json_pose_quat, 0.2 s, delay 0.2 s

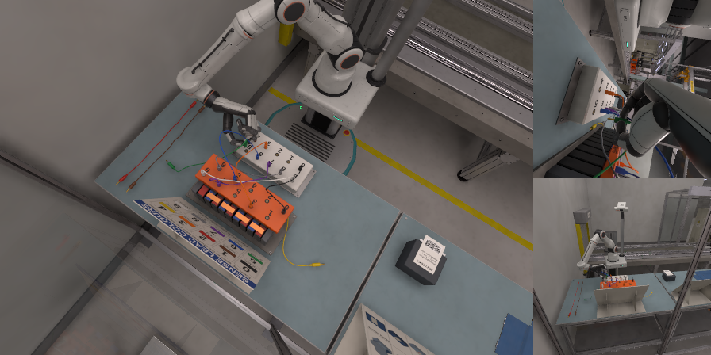R 533 -122 116, 57 66 -49, -74 67 5, 0, tips 24 50 155, 26 78 157, 9 63 94, -14 59 84, -31 57 76. Base. Camera 943 160 1113, -32 -14 -94, -53 85 5
{"arm": {"position": [0.533, -0.122, 0.116], "rotation": [0.453, -0.339, 0.793, 0.225], "gripper": 0.000, "thumb": [0.024, 0.050, 0.155], "index": [0.026, 0.078, 0.157], "middle": [0.009, 0.063, 0.094], "ring": [-0.014, 0.059, 0.084], "little": [-0.031, 0.057, 0.076]}, "base": [0.000, 0.000, 0.000]}

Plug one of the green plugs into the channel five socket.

{"arm": {"position": [0.533, -0.122, 0.114], "rotation": [0.452, -0.342, 0.792, 0.228], "thumb": [0.024, 0.055, 0.153], "index": [0.027, 0.073, 0.155], "middle": [0.009, 0.063, 0.095], "ring": [-0.014, 0.059, 0.085], "little": [-0.030, 0.057, 0.076]}}
